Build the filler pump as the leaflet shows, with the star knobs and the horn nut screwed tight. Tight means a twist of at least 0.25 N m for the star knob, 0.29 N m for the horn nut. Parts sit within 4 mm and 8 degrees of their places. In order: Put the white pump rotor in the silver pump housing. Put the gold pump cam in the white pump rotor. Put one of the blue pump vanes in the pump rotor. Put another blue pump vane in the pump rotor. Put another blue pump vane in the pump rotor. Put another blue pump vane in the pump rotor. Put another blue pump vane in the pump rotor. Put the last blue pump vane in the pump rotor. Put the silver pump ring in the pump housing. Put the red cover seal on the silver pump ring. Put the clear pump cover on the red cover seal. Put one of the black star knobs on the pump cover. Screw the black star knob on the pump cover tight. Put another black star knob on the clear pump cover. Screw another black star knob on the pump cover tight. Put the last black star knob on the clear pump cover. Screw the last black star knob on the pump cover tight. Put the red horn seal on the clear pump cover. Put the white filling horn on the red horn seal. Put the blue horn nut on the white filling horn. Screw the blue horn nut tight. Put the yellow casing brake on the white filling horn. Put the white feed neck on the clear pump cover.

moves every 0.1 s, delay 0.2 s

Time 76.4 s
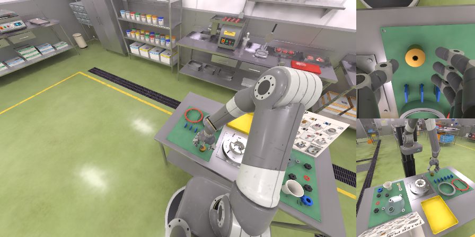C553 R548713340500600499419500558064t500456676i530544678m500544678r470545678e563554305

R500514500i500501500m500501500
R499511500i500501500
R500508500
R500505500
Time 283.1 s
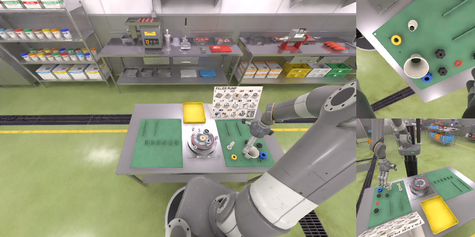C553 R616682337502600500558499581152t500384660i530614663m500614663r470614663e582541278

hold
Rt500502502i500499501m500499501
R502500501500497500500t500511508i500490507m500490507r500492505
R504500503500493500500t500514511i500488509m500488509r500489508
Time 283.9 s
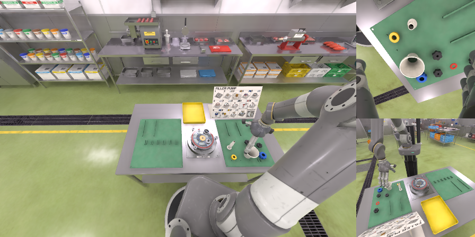C553 R619682339502600500546499589152t500399671i530600673m500600673r470602671e584542279

R511501506500485500500t500507503i500489503m500489503r500489504
R510501506500484501500t500500501i500489501m500489501r500489502
R510501508500484500500i500489500m500489500r500488501
R509501507500484500500t500505500i500489500m500489500r500489500
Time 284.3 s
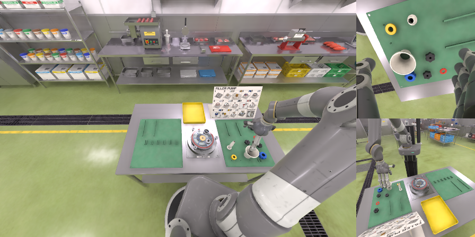C553 R623682341501600500523499597151t500409676i530584679m500584679r470586678e589545279

R509501508500484500500t500511500i500489499m500489499r500489499
R510501507500484500500t500511500i500489500m500489500r500490500
R509501507500484500500t500510500i500489500m500489500r500489500
R510501507500484500500t500509500i500488500m500488500r500488500
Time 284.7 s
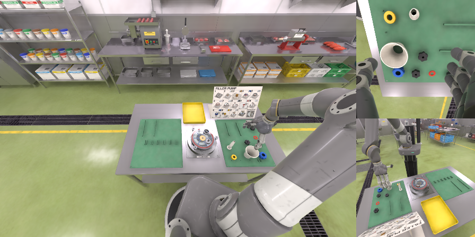C553 R627683345501600500498500600128t500418676i530569678m500569678r470571678e593548280

R509501507500485500500t500510500i500489500m500489500r500489500
R510501508500485500500t500510499i500489500m500489500r500489500
R510501508500484500500t500511499i500488500m500488500r500488500
R509502508500484500500t500511500i500488500m500488500r500488500
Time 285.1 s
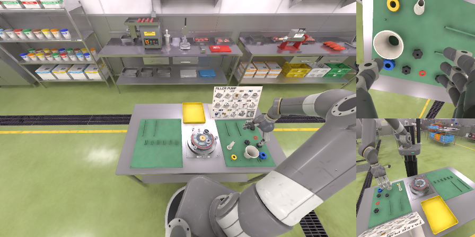C553 R632683348501600500474500597103t500429676i530556678m500556678r470558678e597551281

R510501508500484500500t500511500i500488500m500488500r500488500
R510502508500484500500t500512500i500495500m500495500r500489500
R509507506500485500500t500512500i500495500m500495500r500495500
R507515504500485500500t500511500i500496500m500496500r500496500
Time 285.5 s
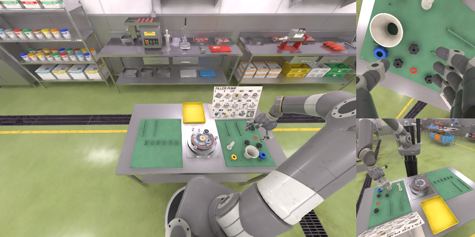C553 R637684352500600500450500587077t500442676i530542678m500542678r470543678e602555282

R506526502500486500500t500511500
R505535501500486500500t500506500i500499500m500499500r500499500
R504538499500487500500t500506499i500496499m500496499r500495499
R504535498500489500500t500503500i500499500m500499500r500499500
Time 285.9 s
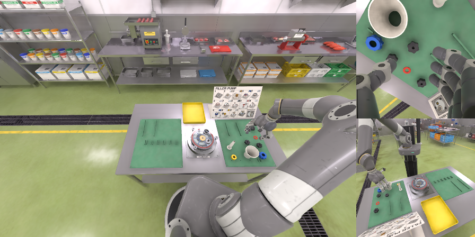C553 R640695353500600499432500574062t500454676i530539678m500539678r470540678e608562285

R503527498501492499500t500504500i500498500m500498500r500498500
R502520499501494499500t500511498i500496499m500496499r500496499
R501510499t500502500i500499500m500499500r500499500
R501503499500499500500i500502500m500502500r500502500
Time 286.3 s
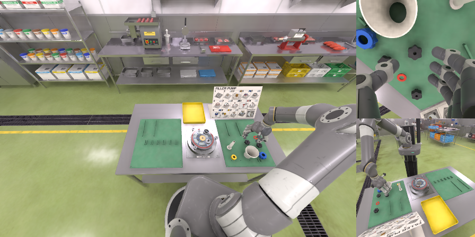C553 R641707352500600500423500564054t500459676i530536678m500536678r470537678e612570287

Rt500498501
hold
Rt500503500i500498500m500498500r500498500
R499503500t500504499i500498500m500498500r500498500
R500508499t500502500r500498500
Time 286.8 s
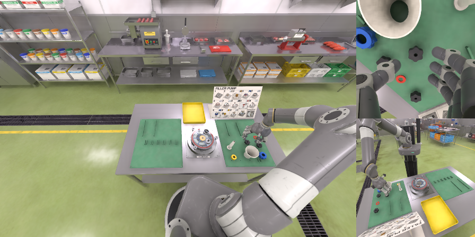C553 R641708352500600500422500563055t500460676i530538678m500538678r470538678e613570287

R501513499t500505499i500498500m500498500r500498500
R501516500t500500501i500501500m500501500r500501500
R500519501t500499500i500499500m500499500r500499500
R499520501
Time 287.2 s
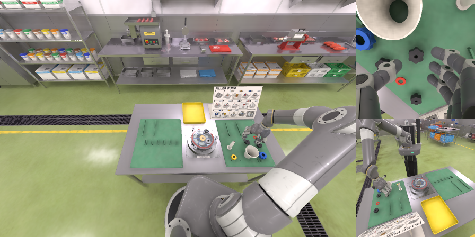C553 R642712352500600499422500563048t500464675i530536678m500536678r470536678e614574289

R499519500t500499500
R500517500
R500513500500499500500
R500510499
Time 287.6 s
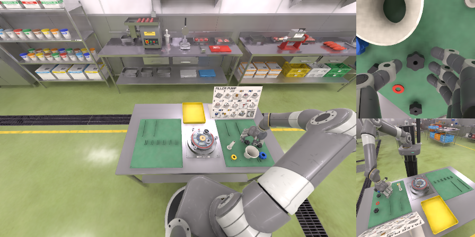C553 R641721352500600499422500563049t500462676i530535678m500535678r470535678e615579292

R500505499
hold
hold
R500500500
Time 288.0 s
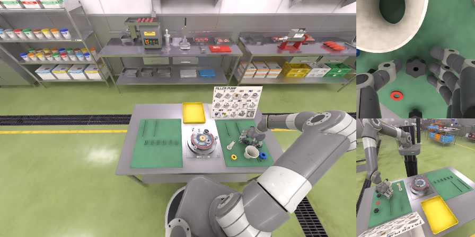C553 R641725352500600499422500562049t500462676i530535678m500535678r470535678e616581292

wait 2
Rt500508500i500492500m500492500r500492500
Rt500512500i500489500m500489500r500489500
Rt500512500i500489500m500489500r500489500
Rt500503499i500499500m500499500r500499500
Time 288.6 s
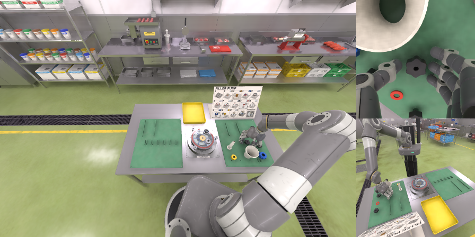C553 R641725352500600499422500562042t500465676i530531678m500531678r470531678e616581292

Rt500509497i500497499m500496499r500497499
Rt500517493i500493497m500490496r500493497
Rt500521492i500490497m500486496r500490497
Rm500484495
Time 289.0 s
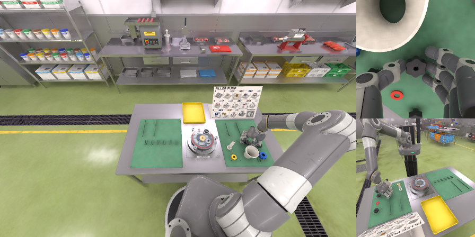C553 R641725352500600499422500562032t500473675i530524677m500528678r470524677e616581292

Rt500517494i500494499m500478494r500494499
Rt500515495i500496499m500476493r500496499
Rt500513496
Rt500511496i500499500m500479494r500499500
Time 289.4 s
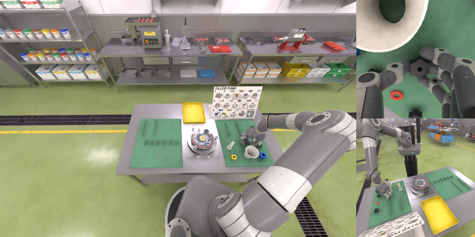C553 R641725352500600499422500562030t500479673i530515675m500532679r470515675e616581292

Rt500510497i500501501m500481495r500501501
Rt500508498i500502501r500502501
Rt500507498i500502501r500502501
Rt500505499i500503501m500484496r500503501
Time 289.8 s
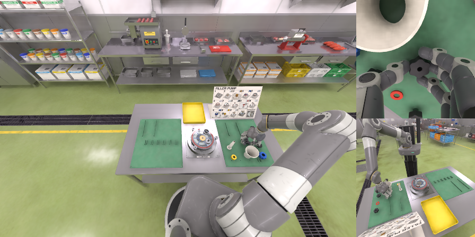C553 R641725352500600499422500562030t500478674i530514675m500532679r470514675e616581292

Rt500504499i500503501m500485496r500503501
Rt500503499i500503501m500486497r500503501
Rt500503499i500503501m500487497r500503501
hold
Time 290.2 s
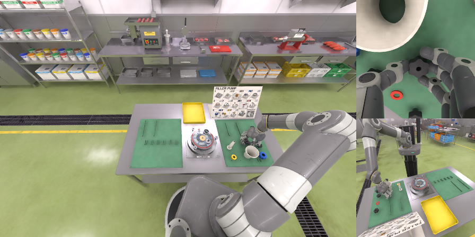C553 R641724352500600499422500562031t500476675i530516676m500531679r470516676e616581292

Rt500504499
hold
Ri500501500
Rr500501500
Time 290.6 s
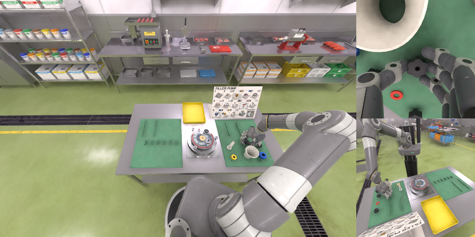C553 R641724352500600499422500562031t500474676i530519677m500529679r470519677e616581292

Rt500504499
hold
Rm500488497
hold
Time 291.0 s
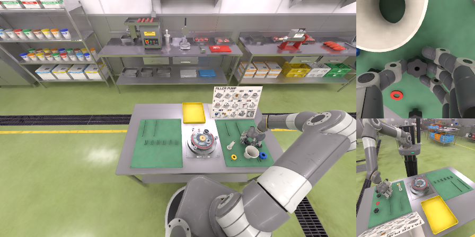C553 R641724352500600499422500562031t500474676i530520677m500529679r470520677e616581292

R500501500
hold
hold
R500498501
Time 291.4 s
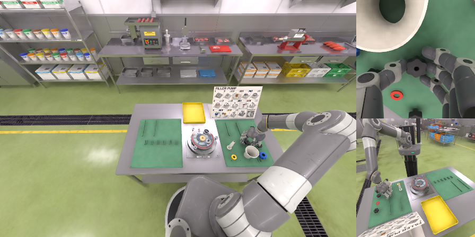C553 R641725352500600499422500562031t500473676i530520677m500528679r470520677e616581292

R500495501
R500491501
R500489500
R500489500
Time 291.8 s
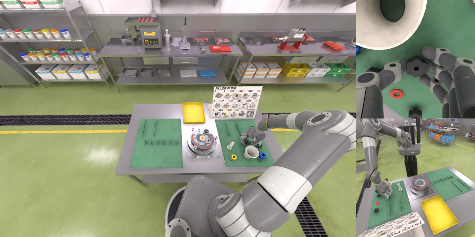C553 R641722352500600499422500562031t500473676i530520677m500528679r470520677e616580292

R500490500
R500491500
R500493499
R500496499
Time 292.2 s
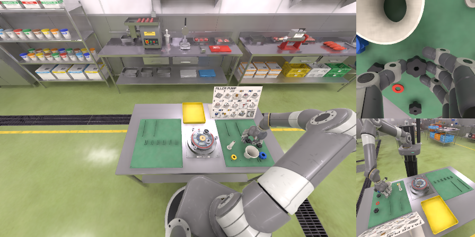C553 R641718352500600499422500562031t500473676i530520677m500528679r470520677e615577291

hold
hold
R499491500500499500500
R497482500500497500500e498489492
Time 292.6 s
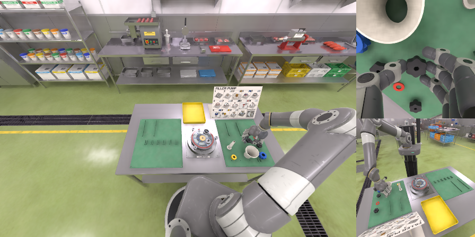C553 R641717352500600499422500562031t500473676i530520677m500528679r470520677e615576290

R497473501500495500500
R497468501500495500500
R496462502500494500500
R493461502500492500500
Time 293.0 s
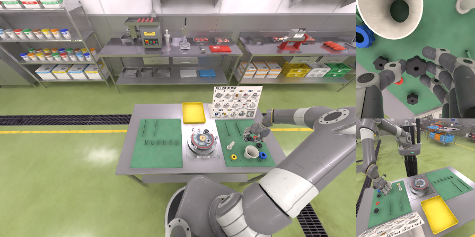C553 R640708353500600500418500558031t500473676i530520677m500528679r470520677e613572288

R489466502500490500500
R486475502499488500500
R482486502499486500500
R478495501500484501500
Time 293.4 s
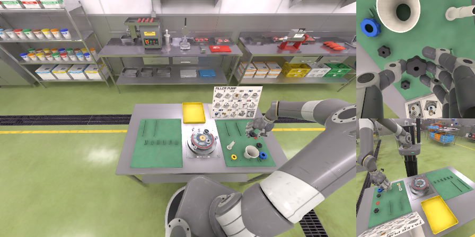C553 R637692353501600500412501547031t500473676i530520677m500528679r470520677e609562282

R477499500500483501500
R477500499500483500500
R476500501500482500500
R476500501500482500500
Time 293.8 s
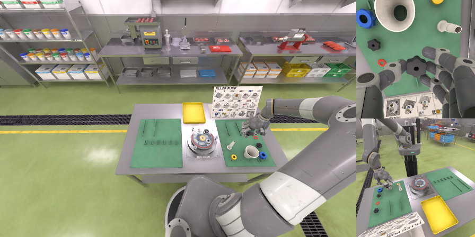C553 R626690354500600500402500520031t500473676i530520677m500528679r470520677e605557281

R475500501500483501500
R475499501500483501500
R475498501500483500500
R475498501500483500500
